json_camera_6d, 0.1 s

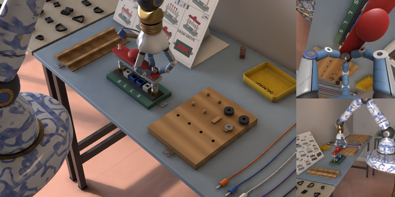R 17 -80 1390, 5 74 67, 75 -47 46, 30, tips 0 -23 132, 20 12 132, -20 11 133. Base. Camera 988, -5 -74 -67
{"arm": {"position": [0.017, -0.080, 1.390], "rotation": [-0.659, -0.482, 0.577, 0.750, -0.471, 0.464], "gripper": 0.030, "thumb": [0.000, -0.023, 0.132], "index": [0.020, 0.012, 0.132], "middle": [-0.020, 0.011, 0.133]}, "base": [0.000, 0.000, 0.000]}

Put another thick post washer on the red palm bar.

{"arm": {"position": [0.017, -0.084, 1.387], "rotation": [-0.659, -0.482, 0.577, 0.750, -0.471, 0.464], "gripper": 0.030, "thumb": [0.000, -0.023, 0.132], "index": [0.020, 0.011, 0.133], "middle": [-0.020, 0.012, 0.133]}, "base": [0.000, 0.000, 0.000]}
